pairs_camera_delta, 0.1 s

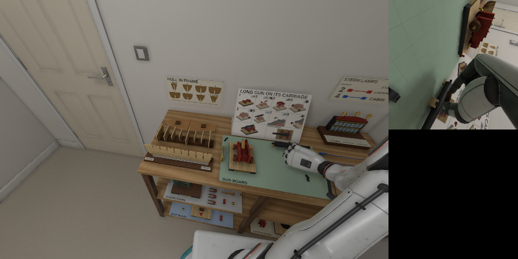R 538 125 854, 35 -25 90, -93 -14 33, 12, tips 21 43 177, 22 90 179, 9 63 94, -14 59 84, -30 58 76. Base. Camera 1538, 0 -72 -70

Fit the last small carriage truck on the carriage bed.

position x=-9 y=-12 z=-10 rotation rx=+3.0 ry=+3.8 rz=-13.9 grip=-12 thumb thumb_x=+1 thumb_y=+8 thumb_z=-2 index index_x=+0 index_y=-8 index_z=-2 middle middle_x=+0 middle_y=+0 middle_z=+0 ring ring_x=+0 ring_y=+1 ring_z=-1 little little_x=+1 little_y=+0 little_z=+0 | base forward=+0 left=+0 turn_left=+0.0
